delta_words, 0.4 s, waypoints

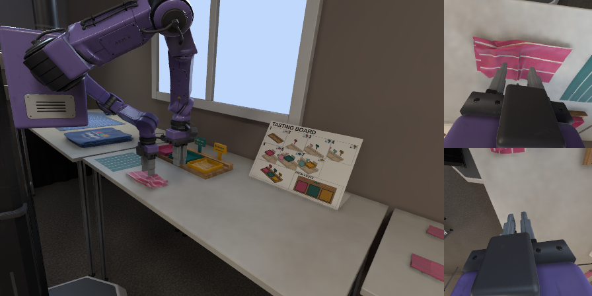R -132 321 851, 0 100 0, 67 0 74, 15. L -292 430 1005, 0 100 0, -69 0 72, 45. Base. Camera 473, 2 29 96, 100 -8 0

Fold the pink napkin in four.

R right 0 L left 4 down 32 near 2 B500500500
